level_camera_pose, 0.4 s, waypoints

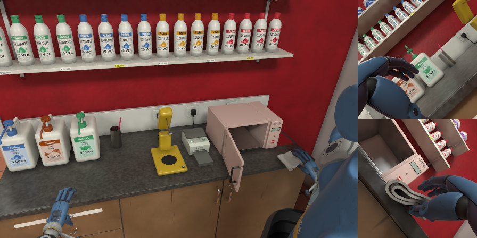R 722 962 1161, -14 49 86, -28 -85 44, 59, tips 21 53 144, 24 120 139, 6 133 143, -12 125 136. L -440 895 767, -5 65 76, 4 76 -65, 116, tips 15 27 139, 23 -111 142, 6 -111 142, -10 -112 137. Camera 1821, 1 50 87, 100 -3 0
R681741540486549586472415544059t500500500i500500500m500500500r500500500 L390724442495565576504576435116t500500500i500500500m500500500r500500500

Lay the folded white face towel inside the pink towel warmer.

R680739541491548588462417541053t500500501i499491503m500497501r500499500 L390724442496565576504576435116
